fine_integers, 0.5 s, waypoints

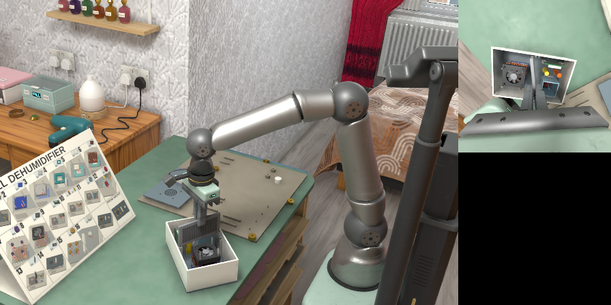R 419 253 137, 0 0 -100, 89 -46 0, 5. Base. Camera -121 1188 921, 39 -79 -47, -88 -47 5
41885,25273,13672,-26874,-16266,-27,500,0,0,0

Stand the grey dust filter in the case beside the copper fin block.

41775,25264,12902,-28218,-13811,-41,7,0,-3,-1
